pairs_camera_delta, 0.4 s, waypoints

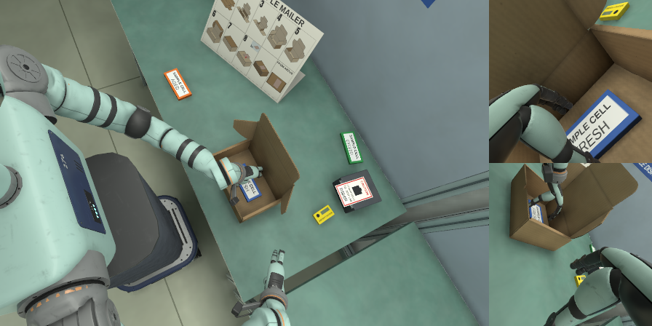R 77 299 794, 3 25 97, 32 -92 23, 81, tips 13 -10 103, 18 89 104, 3 90 105. L 11 58 974, -13 32 94, -88 40 -26, 75, tips 12 5 104, 18 -83 106, 3 -84 105. Base. Camera 971, 12 -33 -94

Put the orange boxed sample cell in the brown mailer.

R: position x=+0 y=+0 z=+0 rotation rx=+0.0 ry=+0.1 rz=-0.3 index index_x=+0 index_y=+0 index_z=+0 middle middle_x=+0 middle_y=+0 middle_z=+0 | L: position x=-11 y=-33 z=-65 rotation rx=-0.3 ry=+0.0 rz=+0.4 grip=-1 thumb thumb_x=+0 thumb_y=+0 thumb_z=+0 index index_x=+0 index_y=-1 index_z=+0 middle middle_x=+0 middle_y=+1 middle_z=+0 | base forward=+0 left=+0 turn_left=+0.0
